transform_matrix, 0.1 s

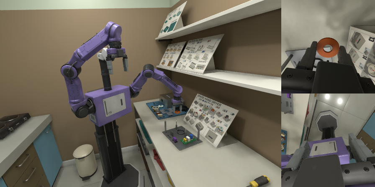R 351 -74 598, 0 0 -100, 0 -100 0, 94. L 397 494 130, 1 -1 -100, 66 75 0, 52. Base. Camera 975 -497 682, -70 65 -30, 70 71 -8
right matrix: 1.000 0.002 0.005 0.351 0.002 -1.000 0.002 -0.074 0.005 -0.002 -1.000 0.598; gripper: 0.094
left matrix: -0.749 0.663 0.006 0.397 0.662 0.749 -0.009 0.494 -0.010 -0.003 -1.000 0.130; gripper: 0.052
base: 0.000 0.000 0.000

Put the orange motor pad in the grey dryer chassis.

right matrix: 1.000 0.003 0.006 0.351 0.003 -1.000 0.005 -0.074 0.006 -0.005 -1.000 0.598
left matrix: -0.591 0.807 0.009 0.449 0.807 0.591 -0.014 0.437 -0.016 -0.001 -1.000 0.127; gripper: 0.042
